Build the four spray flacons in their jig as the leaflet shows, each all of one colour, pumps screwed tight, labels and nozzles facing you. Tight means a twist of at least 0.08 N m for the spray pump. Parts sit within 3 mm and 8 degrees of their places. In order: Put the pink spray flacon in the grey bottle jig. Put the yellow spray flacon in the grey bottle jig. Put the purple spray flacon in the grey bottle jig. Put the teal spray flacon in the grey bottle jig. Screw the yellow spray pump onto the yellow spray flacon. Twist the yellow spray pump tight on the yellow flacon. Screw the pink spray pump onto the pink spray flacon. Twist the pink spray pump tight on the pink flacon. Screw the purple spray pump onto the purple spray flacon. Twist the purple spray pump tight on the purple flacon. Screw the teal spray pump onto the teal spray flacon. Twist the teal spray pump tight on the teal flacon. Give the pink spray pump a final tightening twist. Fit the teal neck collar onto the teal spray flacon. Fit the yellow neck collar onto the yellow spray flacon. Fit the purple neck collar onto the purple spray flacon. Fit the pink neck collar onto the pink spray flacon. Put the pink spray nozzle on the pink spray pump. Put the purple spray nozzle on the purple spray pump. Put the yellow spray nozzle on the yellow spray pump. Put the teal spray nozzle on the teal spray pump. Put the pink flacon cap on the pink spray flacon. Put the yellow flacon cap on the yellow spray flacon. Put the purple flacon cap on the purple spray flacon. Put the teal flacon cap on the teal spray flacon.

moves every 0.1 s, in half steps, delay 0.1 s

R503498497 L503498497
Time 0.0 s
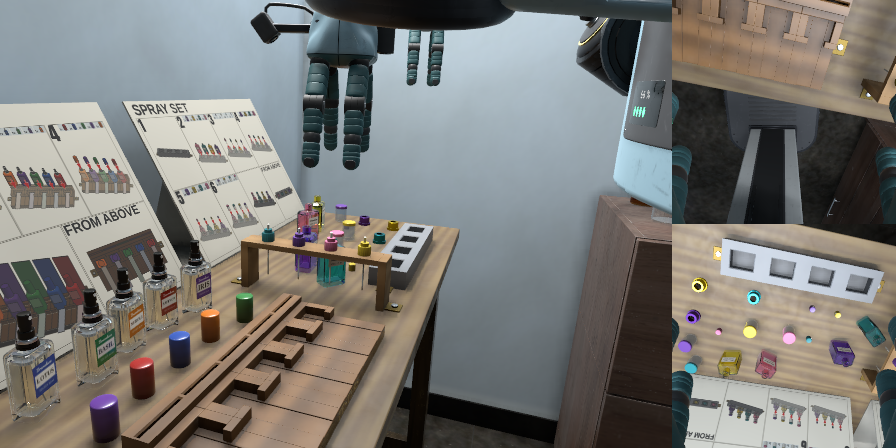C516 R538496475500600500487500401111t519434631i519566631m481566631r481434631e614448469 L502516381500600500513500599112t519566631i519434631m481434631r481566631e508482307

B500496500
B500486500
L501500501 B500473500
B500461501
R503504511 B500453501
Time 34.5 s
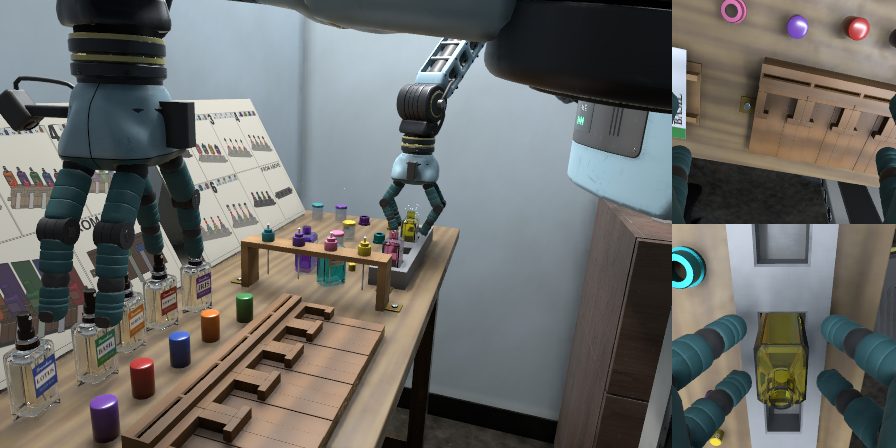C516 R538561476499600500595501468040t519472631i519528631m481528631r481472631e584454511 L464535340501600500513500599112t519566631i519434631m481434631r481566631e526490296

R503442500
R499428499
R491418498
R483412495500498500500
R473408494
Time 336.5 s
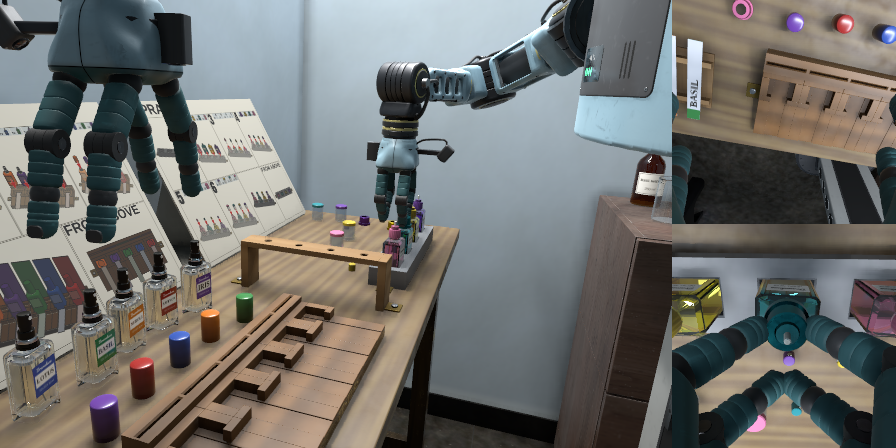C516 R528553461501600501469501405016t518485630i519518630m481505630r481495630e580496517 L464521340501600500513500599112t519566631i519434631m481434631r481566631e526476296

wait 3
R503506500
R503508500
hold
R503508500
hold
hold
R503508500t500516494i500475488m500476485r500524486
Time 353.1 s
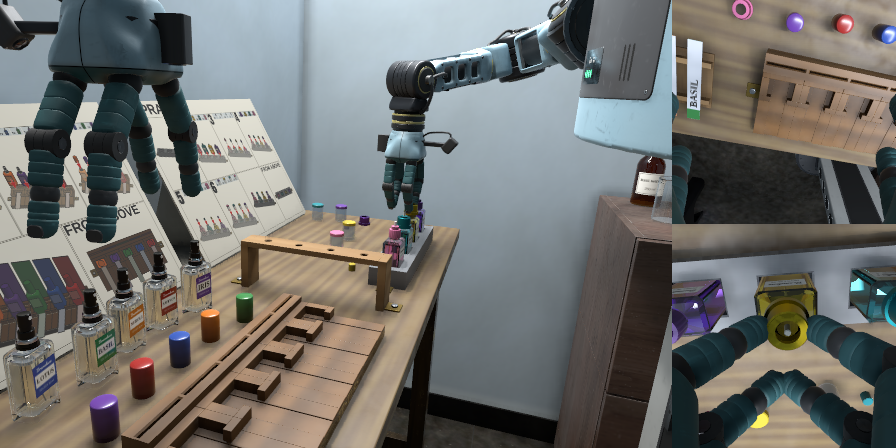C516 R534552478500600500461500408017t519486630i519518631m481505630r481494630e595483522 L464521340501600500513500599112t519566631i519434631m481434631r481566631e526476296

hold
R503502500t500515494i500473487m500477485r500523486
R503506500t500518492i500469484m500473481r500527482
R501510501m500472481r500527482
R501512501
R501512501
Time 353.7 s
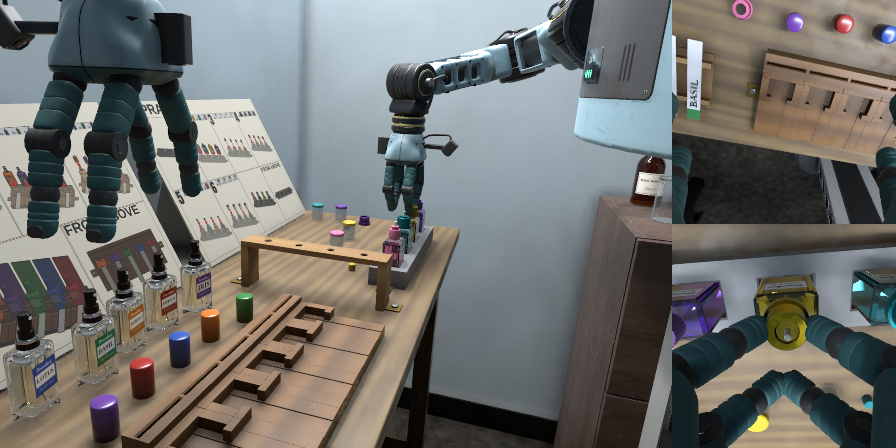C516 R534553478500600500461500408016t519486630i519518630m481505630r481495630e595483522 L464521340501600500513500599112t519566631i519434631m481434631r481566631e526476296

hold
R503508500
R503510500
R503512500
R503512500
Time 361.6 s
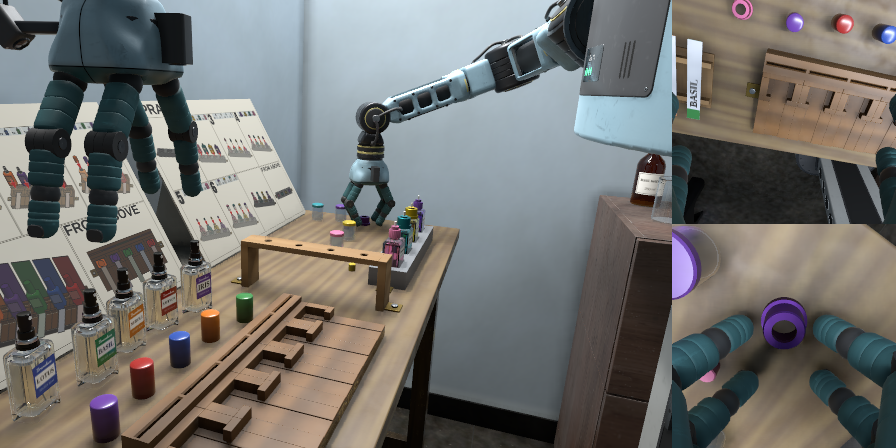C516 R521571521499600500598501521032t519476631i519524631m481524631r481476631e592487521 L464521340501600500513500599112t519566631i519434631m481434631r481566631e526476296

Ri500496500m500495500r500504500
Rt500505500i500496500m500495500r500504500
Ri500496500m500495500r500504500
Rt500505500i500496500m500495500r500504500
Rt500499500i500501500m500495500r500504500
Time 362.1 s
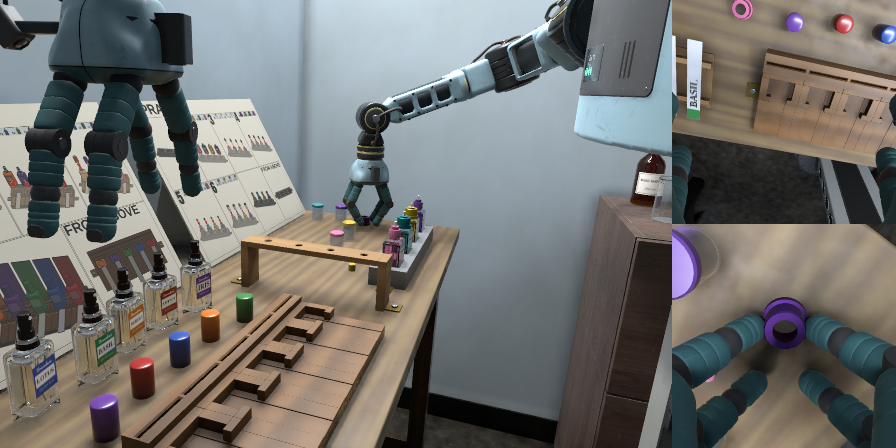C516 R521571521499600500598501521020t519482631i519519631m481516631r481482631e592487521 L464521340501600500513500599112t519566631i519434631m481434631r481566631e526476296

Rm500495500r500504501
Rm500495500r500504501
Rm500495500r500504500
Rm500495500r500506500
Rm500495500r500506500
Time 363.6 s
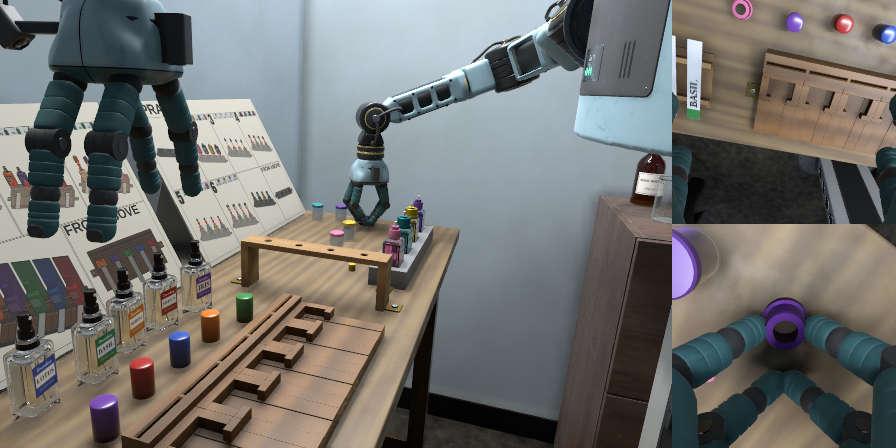C516 R521571521499600500598501521017t519484630i519518631m481505631r481494631e592487521 L464521340501600500513500599112t519566631i519434631m481434631r481566631e526476296

R501494499
R501484499
R501464501
R501442501
R501420501
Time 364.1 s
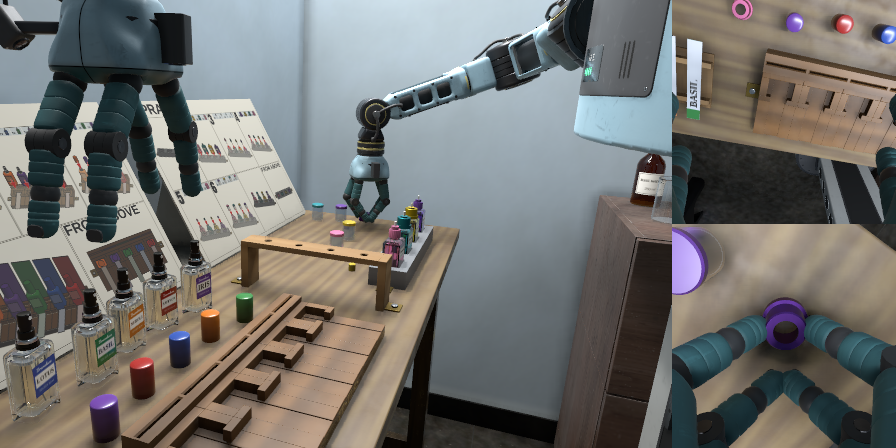C516 R521568521499600500598501521017t519484630i519518631m481505631r481494631e593486521 L464521340501600500513500599112t519566631i519434631m481434631r481566631e526476296

R501408499500502500500
R504414490501512499500
R508430480501526499500
R512454473499536499500
R514472470499544499500
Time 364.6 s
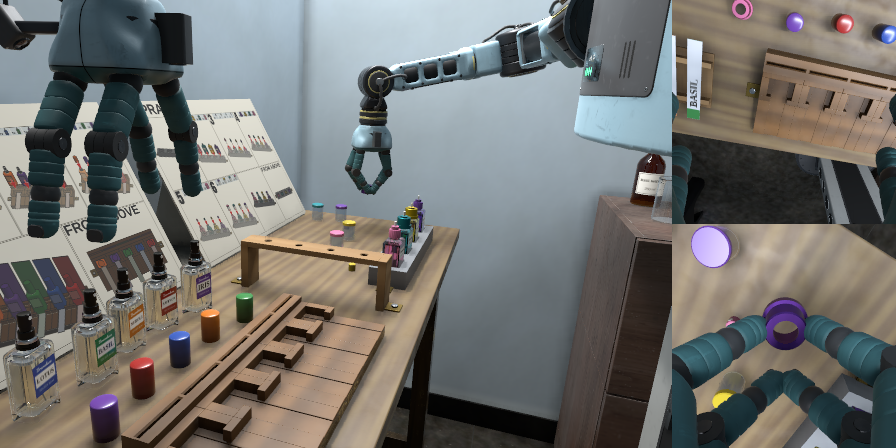C516 R521552520499600501599501513017t519484630i519518631m481505631r481494631e596480522 L464521340501600500513500599112t519566631i519434631m481434631r481566631e526476296

R516484468499546499500
R517490467500548500500
R517492467500548500500
R517494467500548500500
R518494465499548499500
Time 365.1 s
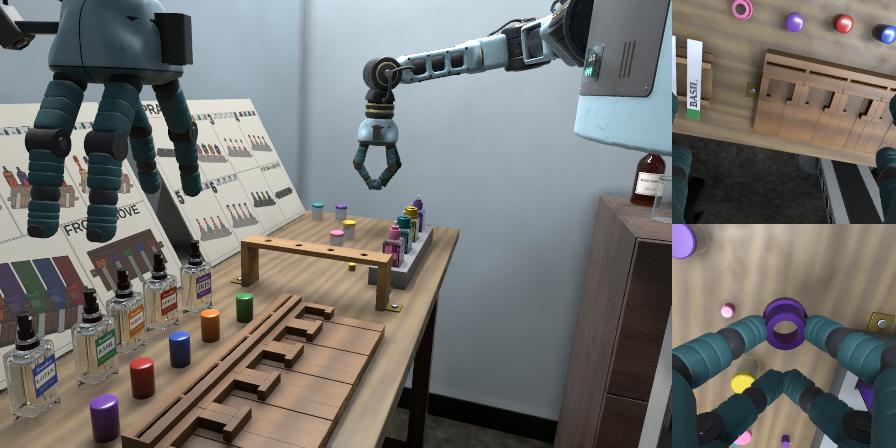C516 R524549513499600501598501480017t519484630i519518631m481505631r481494631e599477522 L464521340501600500513500599112t519566631i519434631m481434631r481566631e526476296

R518496465499548499500
R517494464500548500500
R516494465500548500500
R517492467500548500500
R518492465499550499500
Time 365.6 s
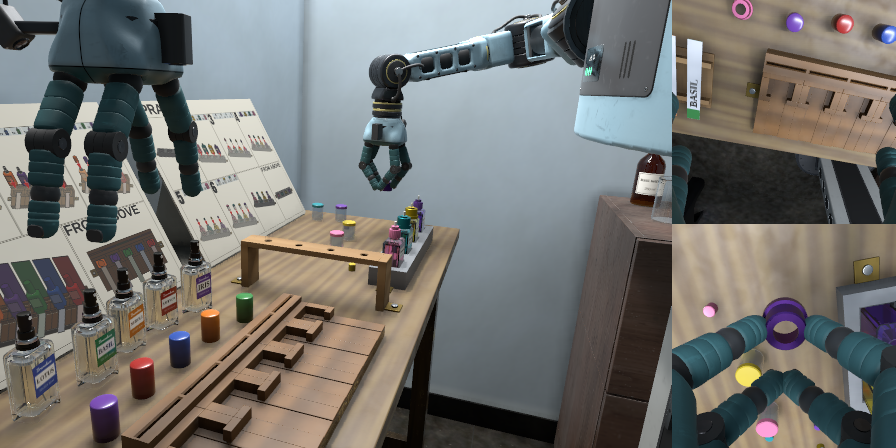C516 R527548506499600501585501448017t519484630i519518631m481505631r481494631e600476522 L464521340501600500513500599112t519566631i519434631m481434631r481566631e526476296

R520492464499550499500
R520492464500548500500
R520492464500548500500
R518490465500548500500
R518490465499548501500
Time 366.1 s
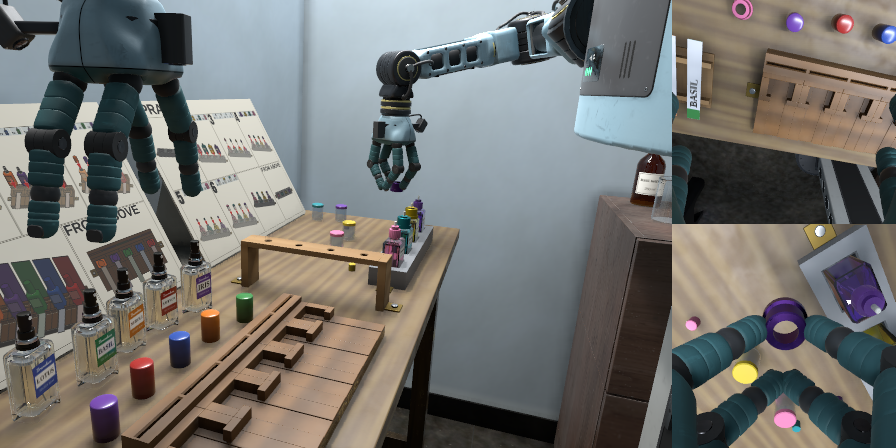C516 R531546499500600501562501422017t519485630i519518631m481505631r481494631e602474522 L464521340501600500513500599112t519566631i519434631m481434631r481566631e526476296

R517492467499548501500t499509497i500482492
R517494467500548500500
R517494470499546499500
R514494473499540499500
R512494478499532499500
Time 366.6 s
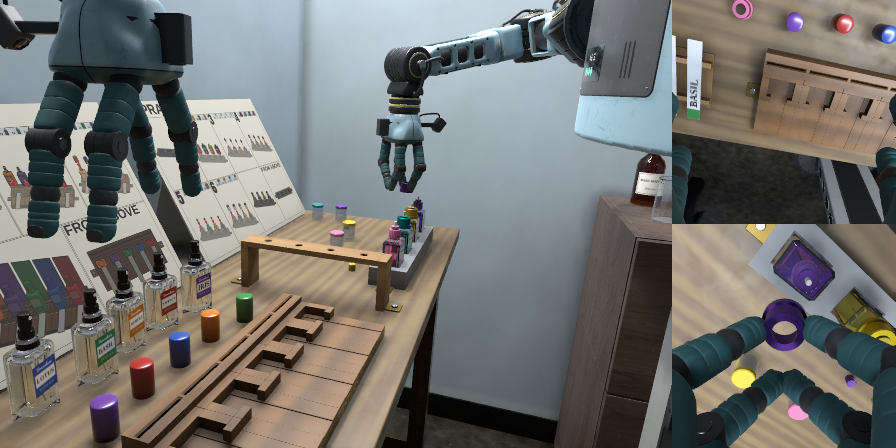C516 R534545493500600501533501405017t518484630i519517630m481505631r481494631e602473522 L464521340501600500513500599112t519566631i519434631m481434631r481566631e526476296

R508496486500520500500
hold
hold
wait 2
R507500501
R514500505e511498500
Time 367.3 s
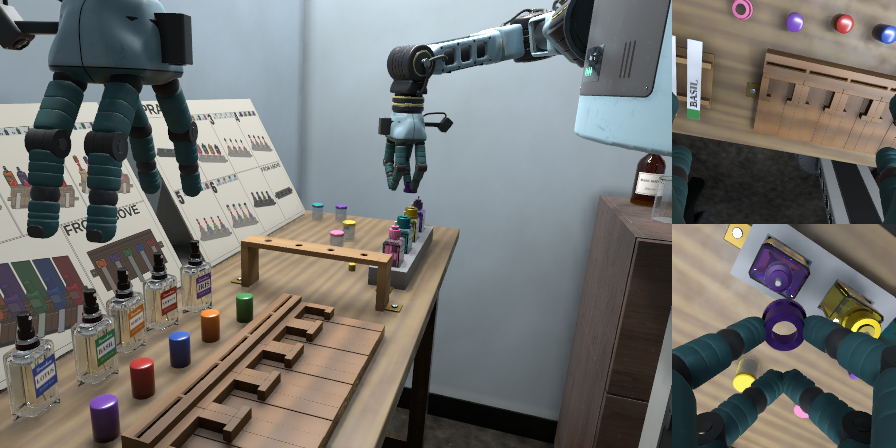C516 R535544490500600501521501402017t518484630i519517630m481505631r481494631e603473522 L464521340501600500513500599112t519566631i519434631m481434631r481566631e526476296

R523502510
R527504512
R523508510
R516514506
R507518504
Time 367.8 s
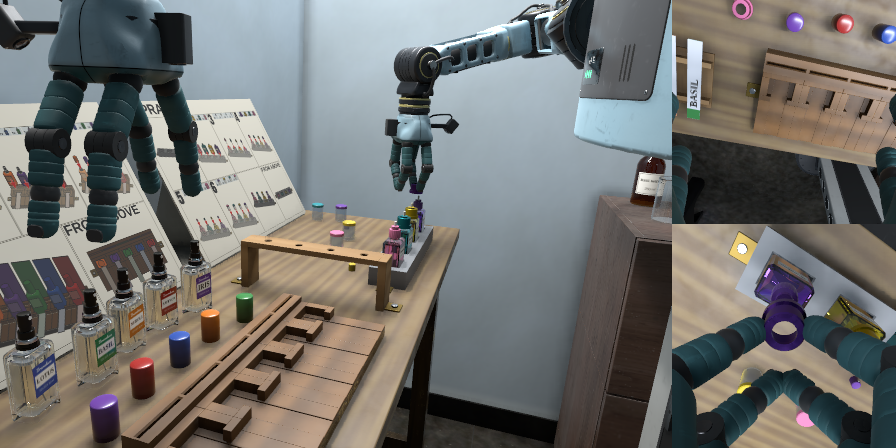C516 R538545492500600501522501402017t518484630i519517630m481505631r481494631e606470521 L464521340501600500513500599112t519566631i519434631m481434631r481566631e526476296

R503520503i499483493
R501516501
R503512500
Ri499483493
Ri499483493
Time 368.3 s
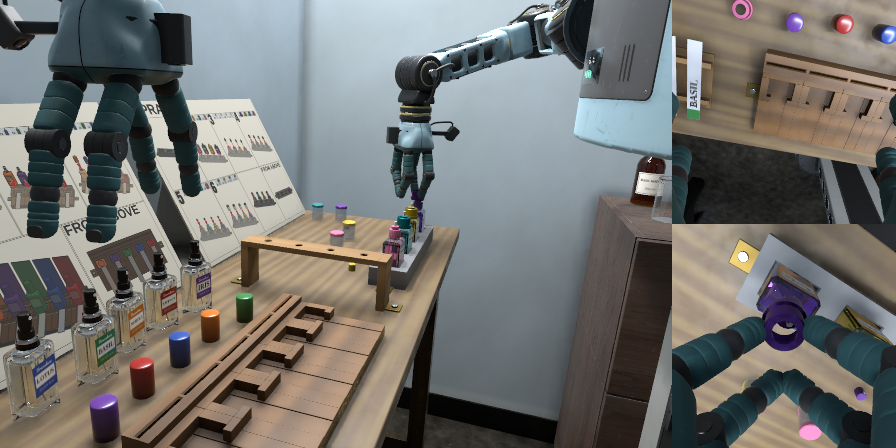C516 R539549493500600501522501402017t518484630i519517630m481505631r481494631e606470521 L464521340501600500513500599112t519566631i519434631m481434631r481566631e526476296

R501500499i499483493
R501500499i498483493
Ri498483493
Ri498483493
R503500497i498483493
R503502497i498483493
R503504494i498483493
R503506497i498483493
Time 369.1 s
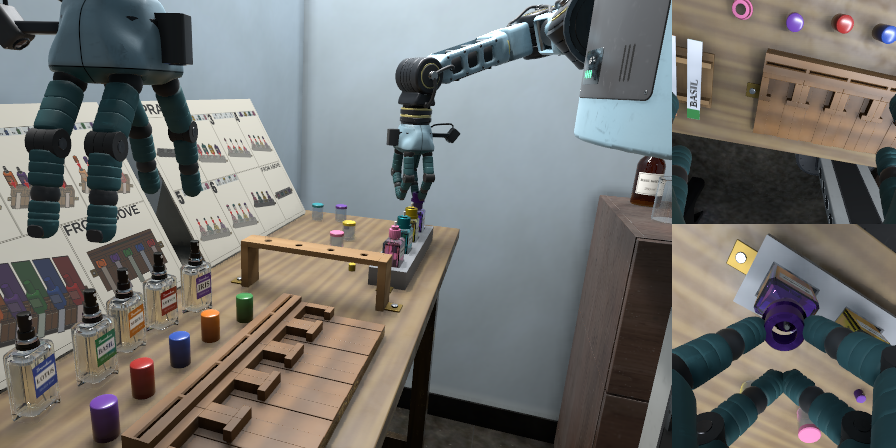C516 R539550493500600501522501402017t518484630i519517630m481505631r481494631e606470521 L464521340501600500513500599112t519566631i519434631m481434631r481566631e526476296

R503508497i498483493
R501508499i498483493
R501506499i498483493
Ri498483493
Rt501510497i497483493
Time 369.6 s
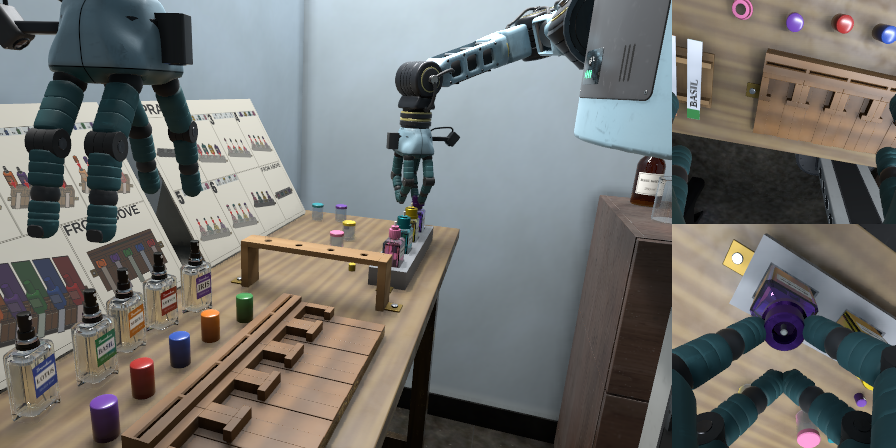C516 R539551492500600501522501402017t518484630i519517630m481505631r481494631e605471522 L464521340501600500513500599112t519566631i519434631m481434631r481566631e526476296

Ri497483493
Ri497483493
Ri497483493
Rt500513495i497480491m500479488r500521488
R501504499t500518492i498472485m500472481r500529481
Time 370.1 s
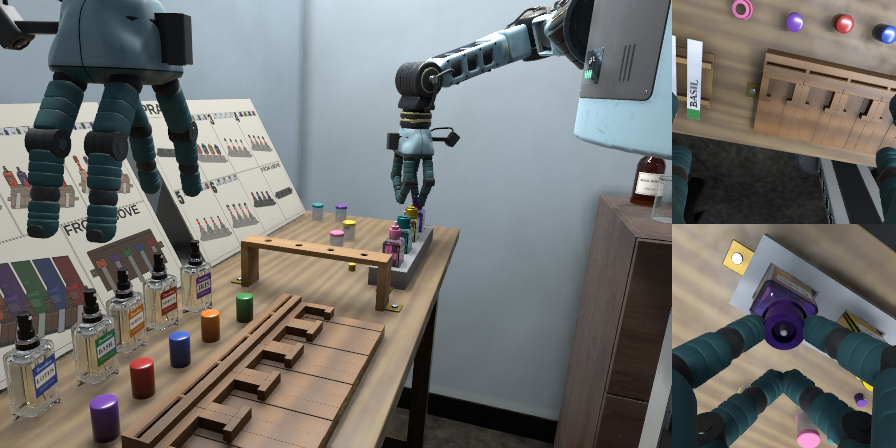C516 R539551492500600501522501402017t519484631i519517630m481505631r481494631e605471522 L464521340501600500513500599112t519566631i519434631m481434631r481566631e526476296

R501508499t500519491i498471484m500471480r500530480
R501510499i498471484
R501510499i498471484m500471480
R501510499i498470484
R501508499i498470484
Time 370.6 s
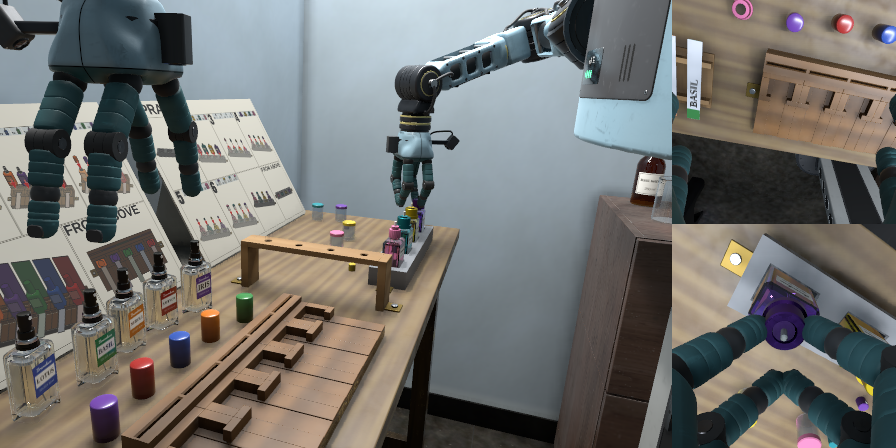C516 R539553492500600501522501402016t519485630i519517630m481504631r481494631e605472522 L464521340501600500513500599112t519566631i519434631m481434631r481566631e526476296

R503506500i498470484
R503508500i498470484
R503510500i498471484
R501510499i498470484
Ri498471484
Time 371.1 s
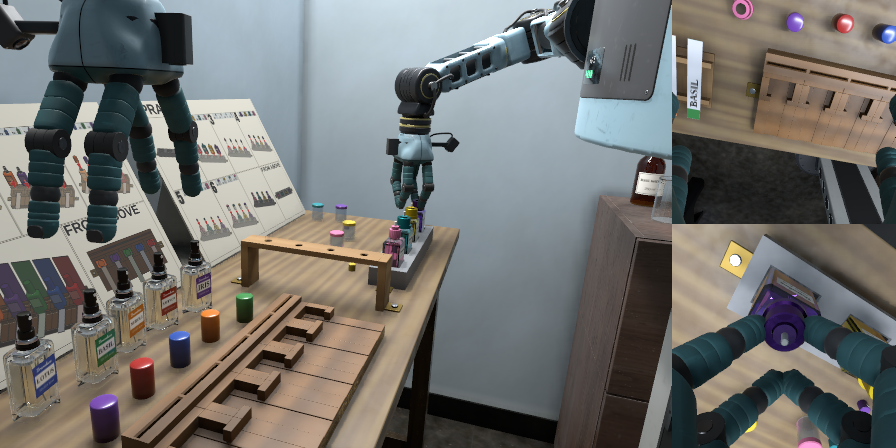C516 R539554492500600501522501402015t519485630i519516630m481504631r481494631e604472522 L464521340501600500513500599112t519566631i519434631m481434631r481566631e526476296

Ri498471484
R503508500i498471485
Ri498472485
Ri498472485
Ri498472485
R503506500t499516494i498474488m500473483r500527483
R503502500t499515495i498477489m500475485r500525485
R503500500t500514495i498478490m500477486r500523486
R503496500t500513495i498480491m500478487r500522487
R503494500t500513496i498481492r500521488
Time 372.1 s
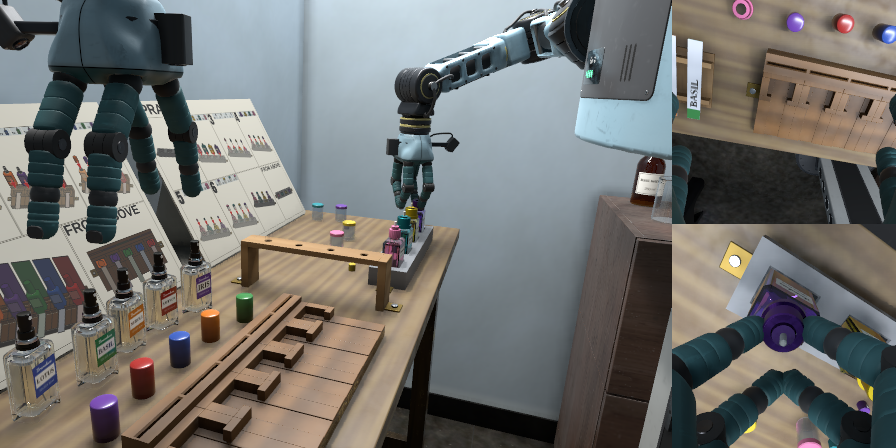C516 R539554492500600501522501402016t519484630i519516630m481504631r481494631e604472522 L464522340501600500513500599112t519566631i519434631m481434631r481566631e526476296

R503492500t500512496i498481492m500479488
Ri498481492m500480488r500520489
R501494499i498481492
Ri498482493m500480489
Ri498482493
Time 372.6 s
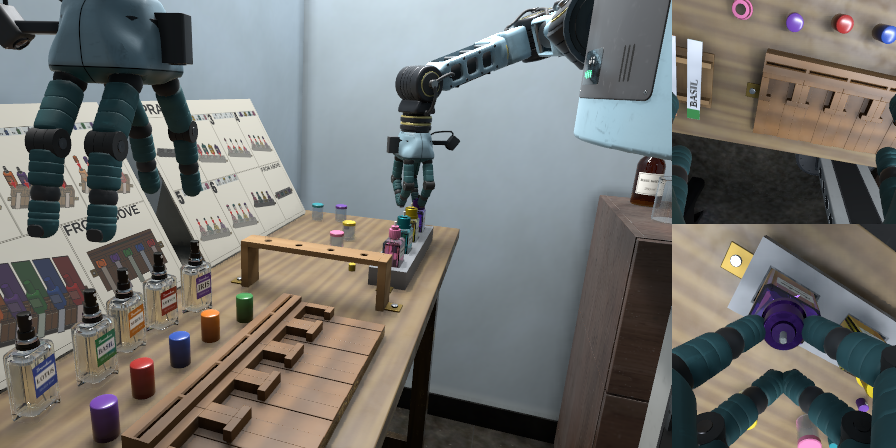C516 R539553492500600501522501402016t519484631i519516630m481504631r481494631e605472522 L464521340501600500513500599112t519566631i519434631m481434631r481566631e526476296

Ri498482493
Ri498481492
Rt500511496i498481492m500481489r500519489
R501502499i498481492
R501506499i498481492
Ri498482492
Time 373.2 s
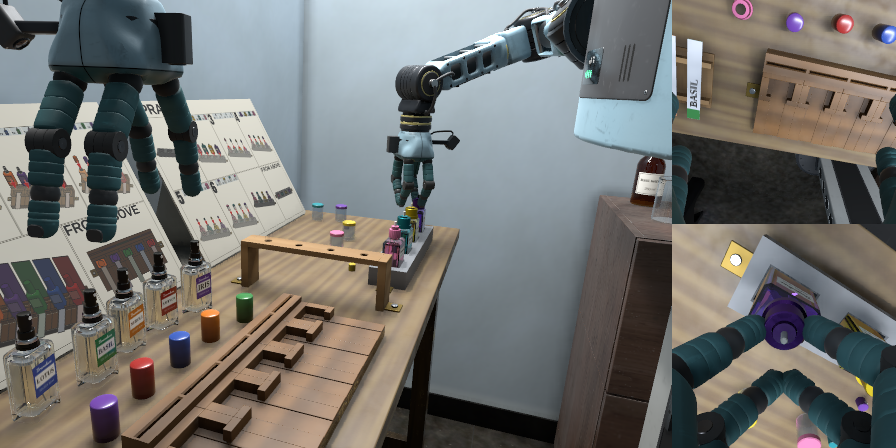C516 R539553492500600501522501402017t519484630i519517630m481505631r481494631e605472522 L464521340501600500513500599112t519566631i519434631m481434631r481566631e526476296

Ri498482492
Ri498482492
Ri498482492
Ri498482492
Ri498482492
Rt500506498i499491497m500490495r500510495
Rt500501500i500501500m500501500r500501500
Rt500498500i500502500m500502500r500498500
Rt500496500i500504500m500504500r500496500
Rt500490500i500509500m500514499r500485499
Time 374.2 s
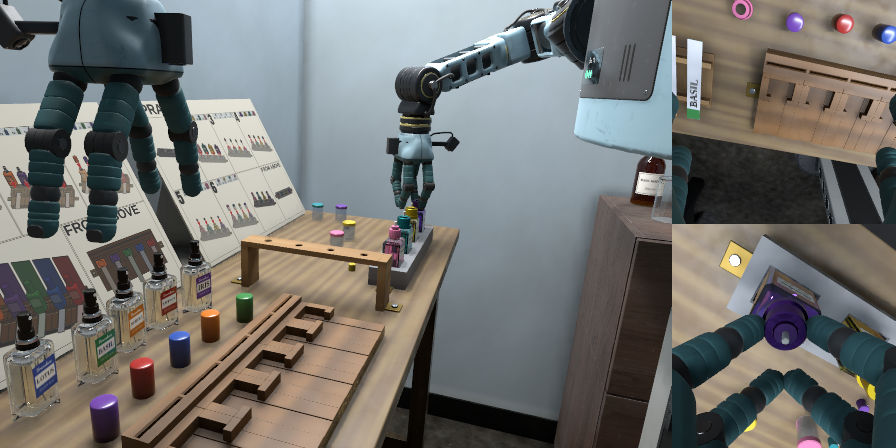C516 R539554492500600501522501402021t519482631i519519630m481507631r481492631e605472522 L464521340501600500513500599112t519566631i519434631m481434631r481566631e526476296

Rt500490501i500510501m500517500r500484500
Rt500496501i500505501m500514500
Rt499501500i500498500
hold
Ri500497500
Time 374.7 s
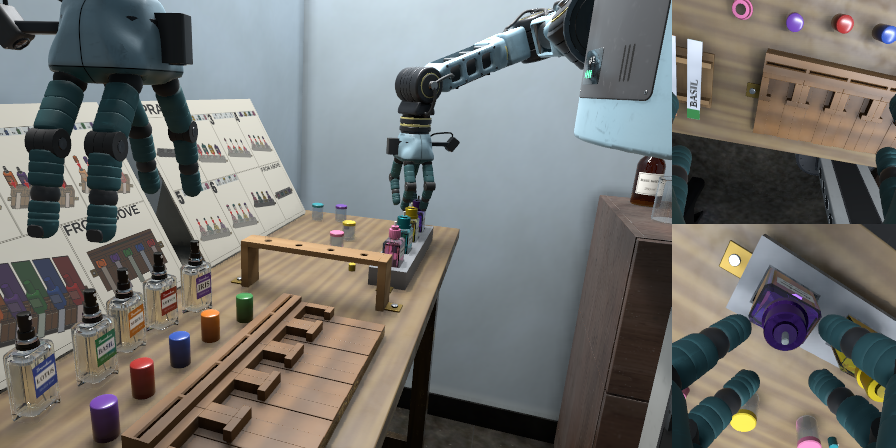C516 R539554492500600501522501402034t519475631i519526631m481523631r481476631e605472522 L464521340501600500513500599112t519566631i519434631m481434631r481566631e526476296

hold
hold
R503488500t500502500i500497500m500496499r500504499 L497506494500504500500t500488500i500512500m500512500r500488500
R501474501500498500500t500506499i500491498m500490498r500510498 L494516489500508500500
R496458504500486500500t500502499i500497499m500496499r500504499 L489530482500512500500t500489500i500511500m500511500r500489500
R488452510500470500500t500506498i500491497m500491497r500510497 L485540478500516500500t500489499i500510499m500510499r500489499
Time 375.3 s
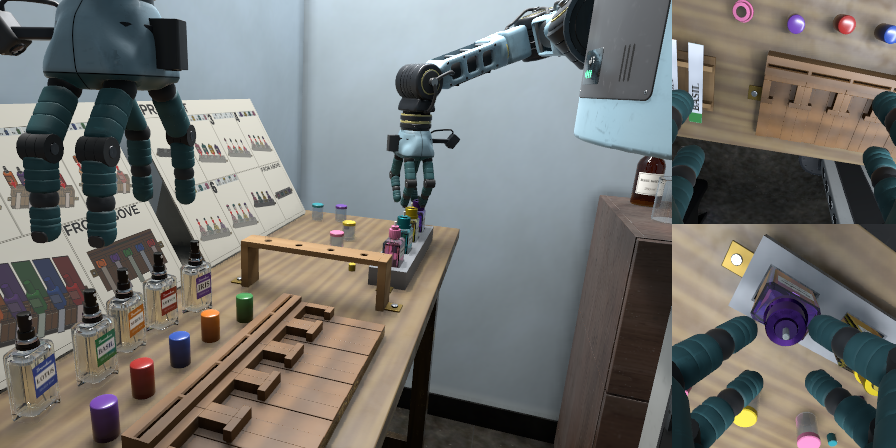C516 R539551492500600501522501403024t518479631i519520630m481519630r481481630e605471522 L463523339501600500515500599095t519555631i519444632m481444632r481556631e526476296

R477464516500446500500t500499501i500502501m500503501r500497501 L481548474500518500500t500489500i500511500m500511500r500489500
R467482521500426500500 L479550473501520501500t500489500i500511500m500511500r500489500
R463498526500412500500 L479552473501522501500t500488500i500512500m500512500r500488500
R461504527500404500500 L478550474500522503500t500488500i500511500m500511500r500489500
R462506530500402500500 L479550473499520501500t500488500i500511500m500511500r500489500
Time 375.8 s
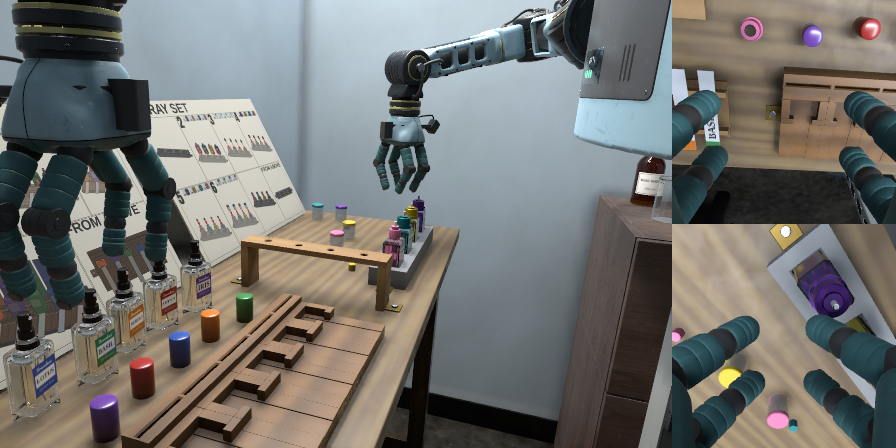C516 R533546496500600500562500422025t518479631i519520631m481520631r481480631e604472522 L459533334501600501529499596063t519539631i519459631m481459631r481541631e526480297

R460506528501402501500 L479546473499520501500t500488500i500512500m500512500r500488500
R460506528501402501500 L481548474500520500500t500495500i500512500m500512500r500488500
R459506527501402501500 L482550475500518500500t500495500i500505500m500505500r500495500
R460504528501402501500 L484550479501516501500i500506500m500506500r500495500
R459504530500402503500 L488550483500512503500t500495499i500505499m500505499r500495499
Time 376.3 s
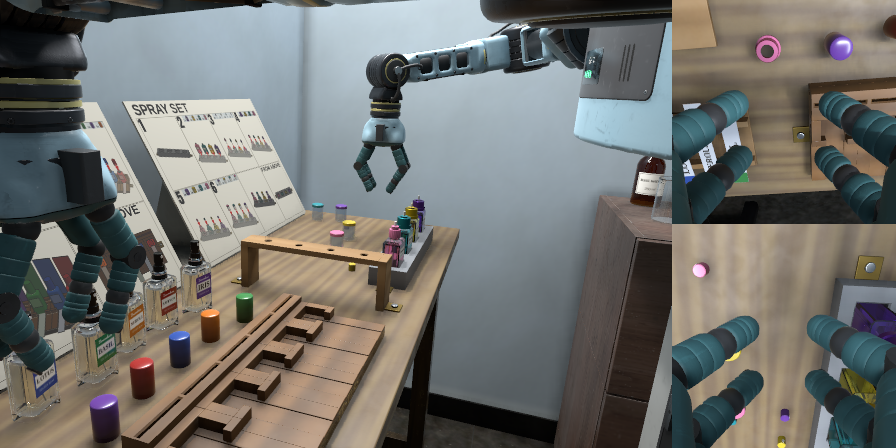C516 R525548503500600500598500480025t518479631i519520631m481521631r481479631e598478522 L454543329501600500542499591037t519526631i519473631m481473631r481527631e524483299

R460504528500404500500e467522497 L491548486t500499500i500501500m500501500r500499500
R460506528500404500500 L495546493499504501500i500501500m500501500r500499500
R460512528501402501500 L497542494
R461522527500406503500 L500540497
R471542520500430503500 L501540499
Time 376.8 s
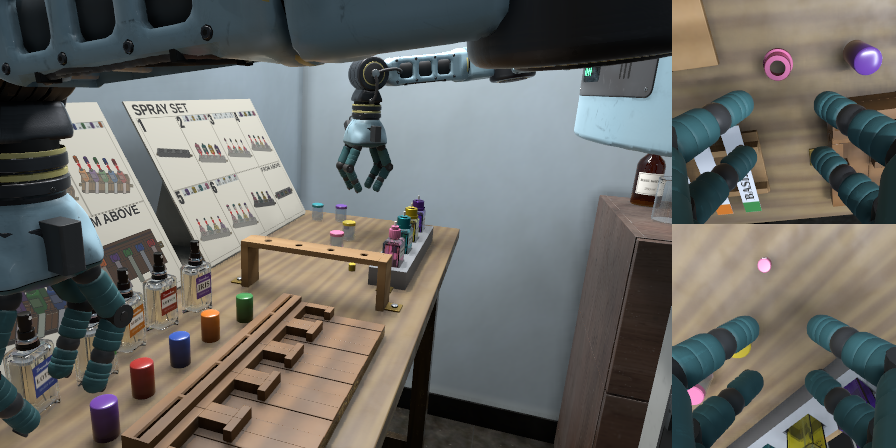C516 R516550509500600499588500547025t518479631i519520631m481521631r481479631e592483521 L452553327501600500546499589032t519524631i519475631m481475631r481525631e524486301

R482560511501460501500 L504538501
R494562503501482501500 L504532501
R499552501 L504524501
R503532500 L503514500
hold
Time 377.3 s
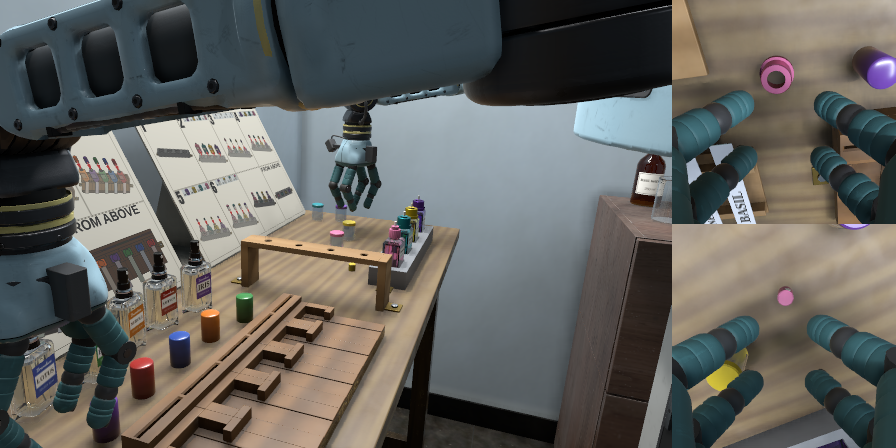C516 R513560511500600499574500568025t518479631i519520631m481521631r481479631e587488520 L452560328501600500546500589032t519524631i519476631m481476631r481525631e523489303

hold
hold
hold
L501502496
L500508494
L500518492
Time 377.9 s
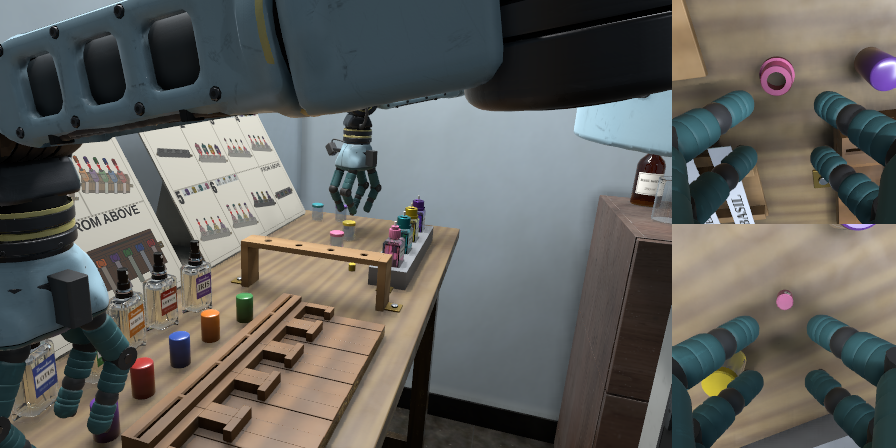C516 R513562511500600500574501568025t518479631i519520631m481521631r481479631e587489520 L452561327501600500546500589032t519524631i519476631m481476631r481525631e523490303

L500524492
L500530494
L501532499
L503532500
L504530498
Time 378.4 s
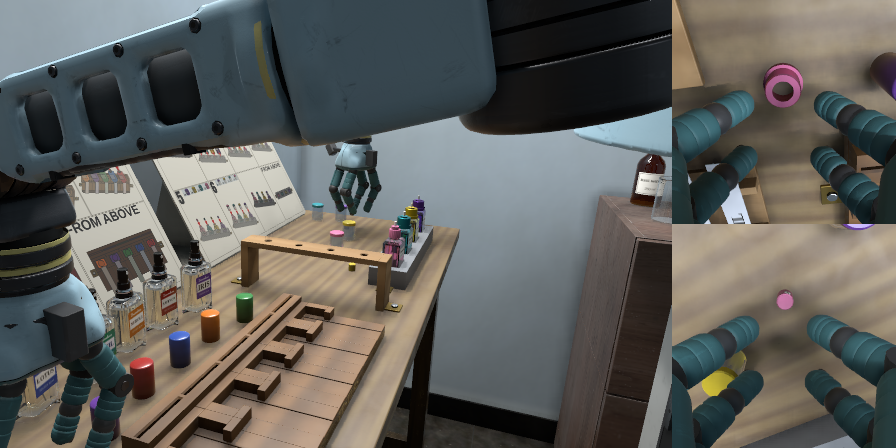C516 R513562511499600500574501568025t518479631i519520631m481521631r481479631e587489520 L452567326501600500546500589032t519524631i519476631m481476631r481525631e523492305

L501524499
L501520499
hold
L503506500
hold
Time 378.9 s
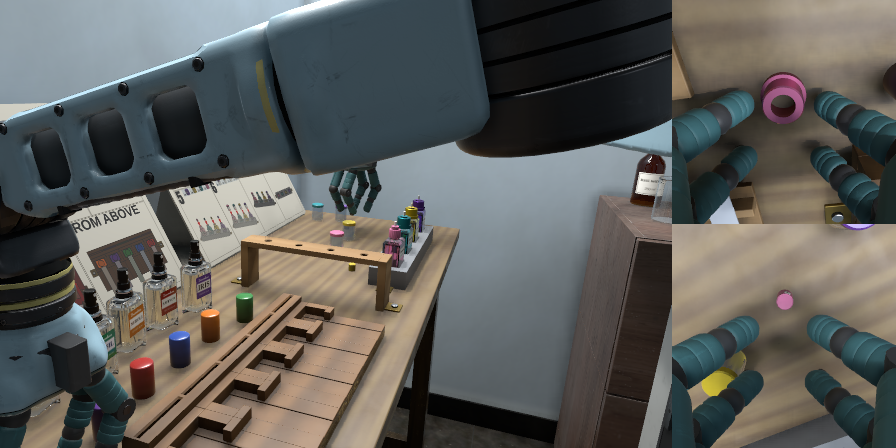C516 R513562511500600500574501568025t518479631i519520631m481521631r481479631e587489520 L452571326501600500546500589032t519524631i519476631m481476631r481525631e523494306

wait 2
Lt500495500i500505500m500505500r500495500
hold
Lt500495500i500505500m500505500r500495500
Lt500495500i500505500m500505500r500495500
Lt500495500i500505500m500505500r500495500
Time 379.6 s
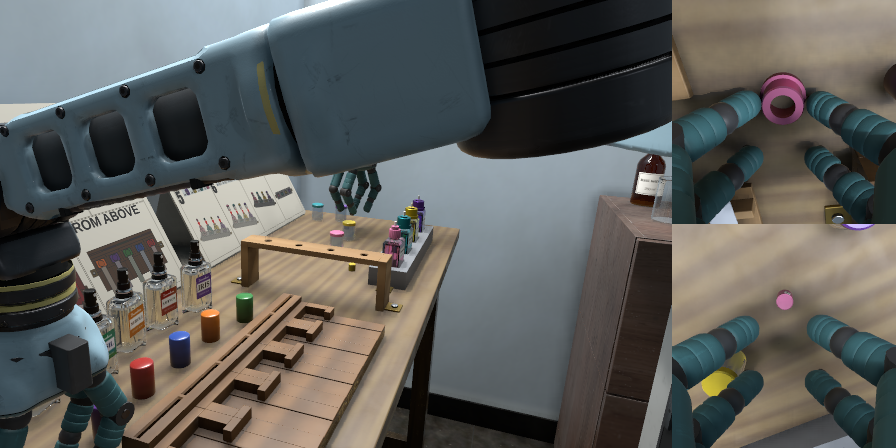C516 R513562511500600500574501568025t518479631i519520631m481521631r481479631e587489520 L452571326501600500546500589023t519519631i519480631m481480631r481520631e523494306

Lt500499500i500501500m500505500r500495500
Lm500505500r500495500
Lm500505500r500495500
Lm500505500r500495500
Lm500505500r500495500
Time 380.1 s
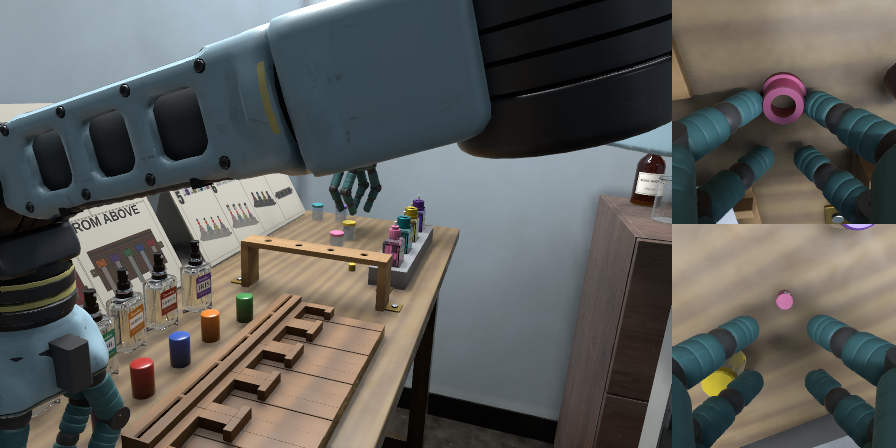C516 R513562511500600500574501568025t518479631i519520631m481521631r481479631e587489520 L452571326501600500546500589021t519518632i519481632m481487631r481513631e523494306

Lm500505500r500495500
Lm500505500r500495500
Lt500498499i500503499m500502499r500498499
Lt500493498i500510497m500507497r500493497
Lt500489496i500517494m500513493r500487493
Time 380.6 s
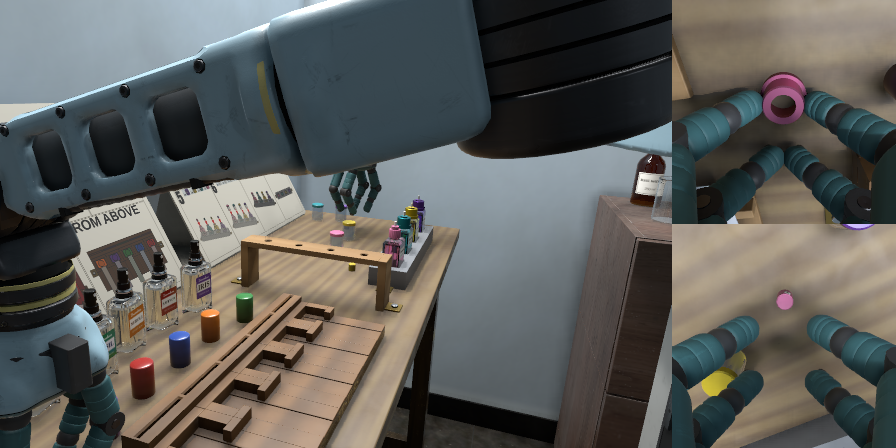C516 R513562511500600500574501568025t518479631i519520631m481521631r481479631e587489520 L452571326501600500546500589021t519518631i519481632m481493631r481507631e523494306

Lt500488495i500520492m500516491r500484491
hold
Lt500488496m500515492
Lt500489496
Li500520492
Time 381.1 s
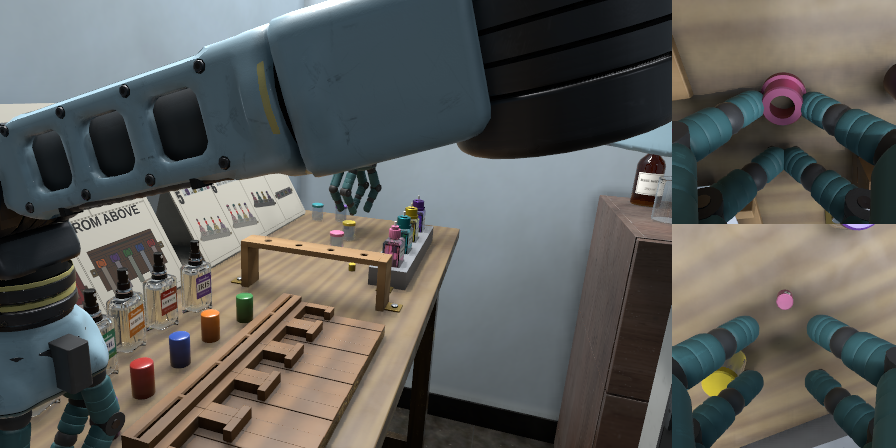C516 R513562511500600500574501568025t518479631i519520631m481521631r481479631e587489520 L452571326501600500546500589017t519515630i519482631m481495630r481506630e523494306

hold
L501496499
L501490499
L501474499
L504452498500502500500
L507430501
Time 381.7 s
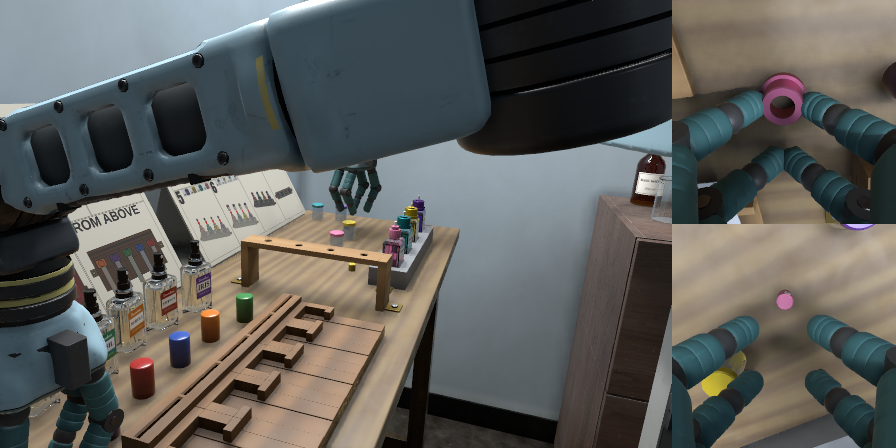C516 R513562511500600500574501568025t518479631i519520631m481521631r481479631e587489520 L452570326501600500546500589017t519516630i519483631m481495630r481506630e523494306

L509412502500504500500
L513404509500506500500
L518400519501510499500
L533412541501516499500
L549430570501526499500
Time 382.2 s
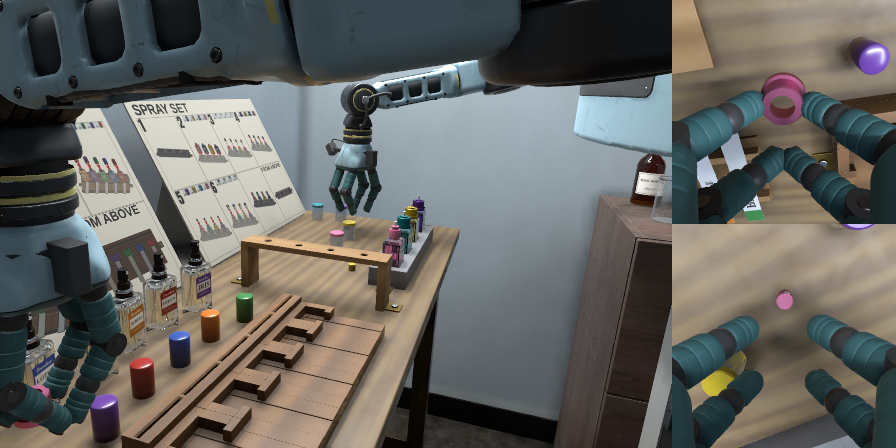C516 R513562511500600500574501568025t518479631i519520631m481521631r481479631e587489520 L453553327500600500549500587017t519516630i519483631m481495630r481506630e525487300

L564452592501534499500
L575470607500538497500
L580482614500540497500
L581488619501540499500e487496518
L581490619501542499500
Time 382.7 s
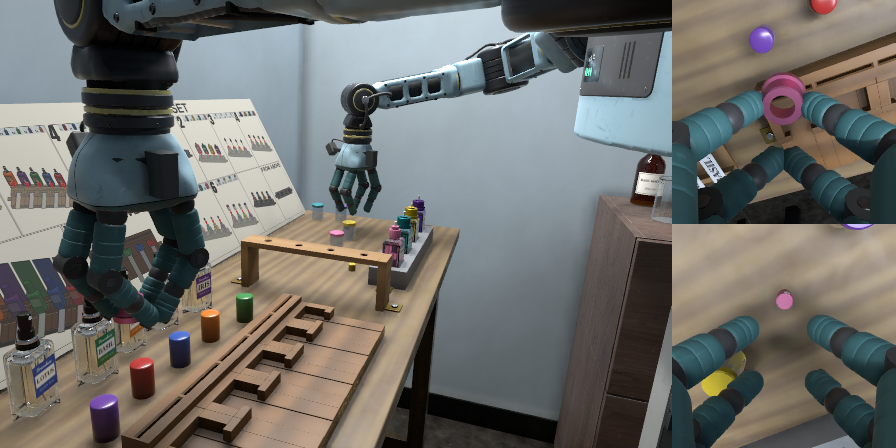C516 R513562511500600500574501568025t518479631i519520631m481521631r481479631e587489520 L466543345500600500567500574017t519516630i519483631m481495630r481506630e526484297

L581490619501542499500
L581490619501542499500
L578488619501540499500
L577490617501540499500
L574494615501540499500
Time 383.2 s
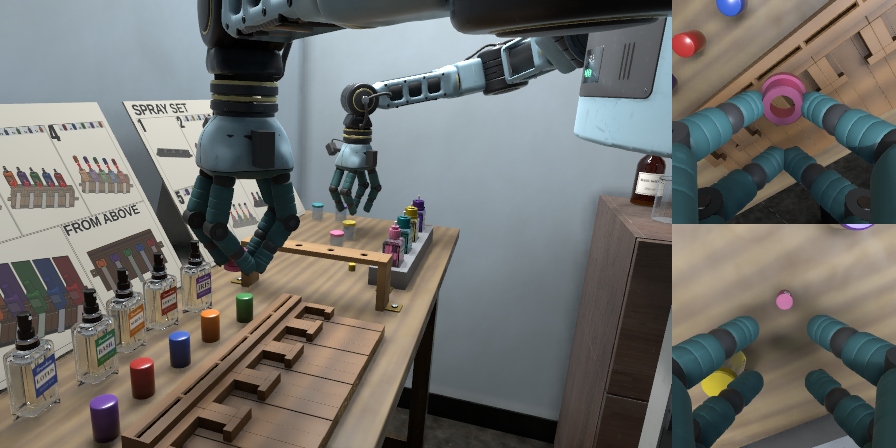C516 R513562511500600500574501568025t518479631i519520631m481521631r481479631e587489520 L482541369500600500585500552017t519516630i519483631m481495630r481506630e522484304

L572500610501538499500
L572504605501536499500
L572506602501536499500
L572506599500536500500
L572506599500536500500
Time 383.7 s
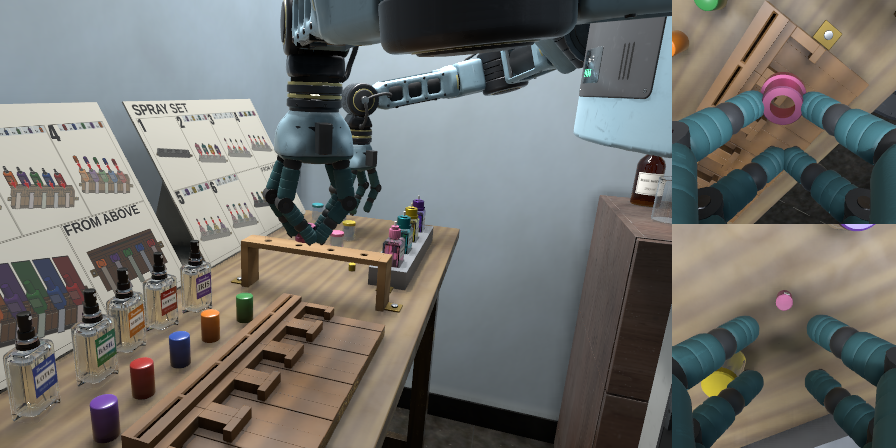C516 R513562511500600500574501568025t518479631i519520631m481521631r481479631e587489520 L497541392501600499596500527017t519516630i519483631m481495630r481506630e516485318

L572508599501536499500
L572508599501536499500
L573508600503536500500
L573506600503536500500
L576506600503536500500
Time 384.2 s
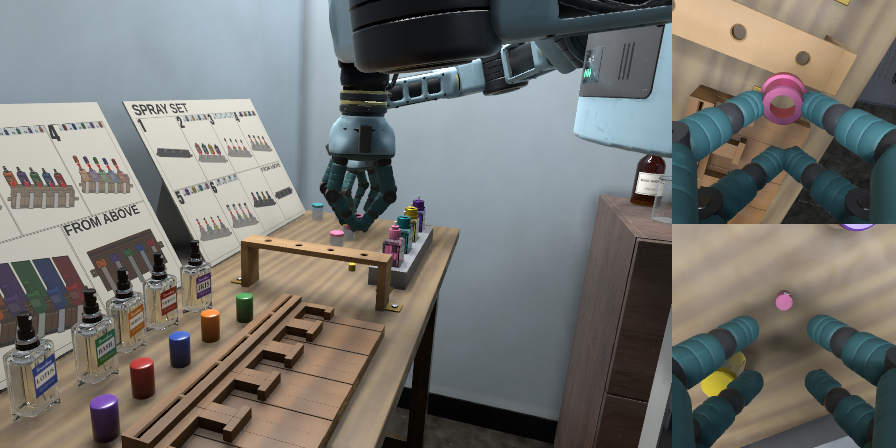C516 R513562511500600500574501568025t518479631i519520631m481521631r481479631e587489520 L511543413501600499600499502017t519516630i519483631m481495630r481506630e514486337

L569506591501532501500
L558504576501526501500
L540502551501518501500
L522500526
hold
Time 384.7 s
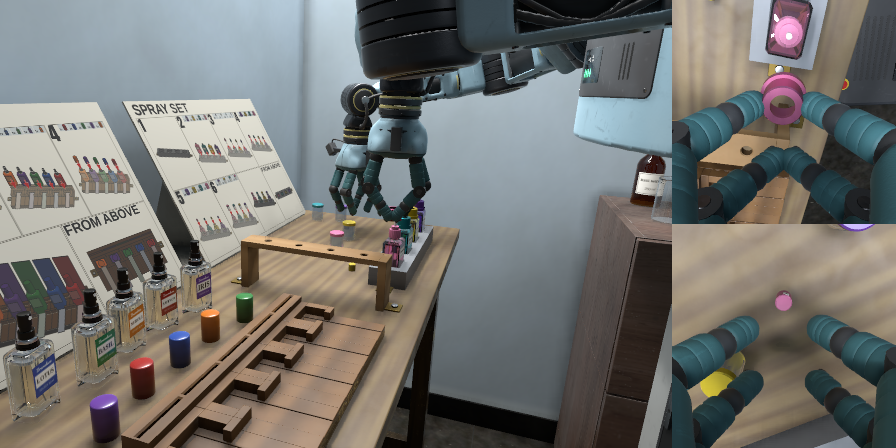C516 R513562511500600500574501568025t518479631i519520631m481521631r481479631e587489520 L524544431500600499598500481017t519516630i519483631m481495630r481506630e516487355

L503498500
hold
hold
L502500504
L500500511
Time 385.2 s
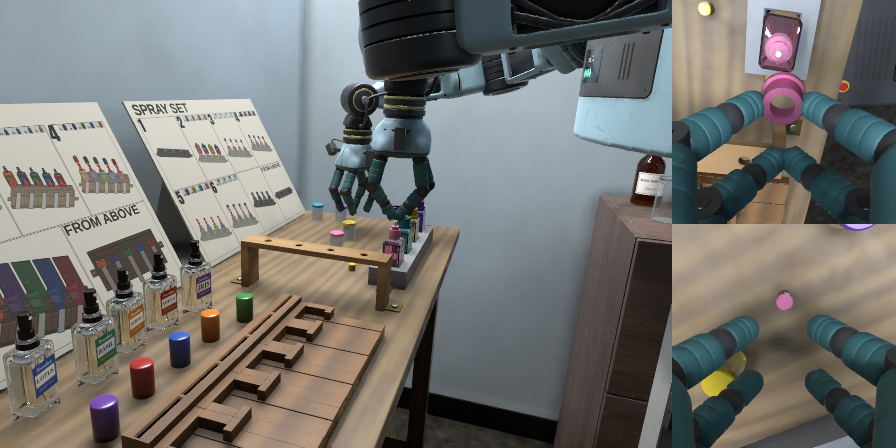C516 R513562511499600500574501568025t518479631i519520631m481521631r481479631e587489520 L525544432500600499598500479017t519516630i519483631m481495630r481506630e517487356

L501502523
L501504528
L500510524
L502516515
L503520506
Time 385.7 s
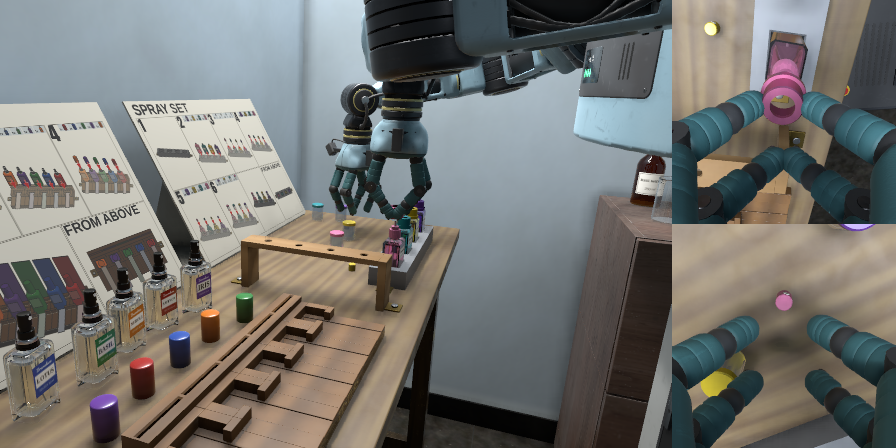C516 R513562511499600500574501568025t518479631i519520631m481521631r481479631e587489520 L525545437500600499598499479017t519516630i519483631m481495630r481506630e518487360

L503522500
L501518499
L501514499
hold
hold
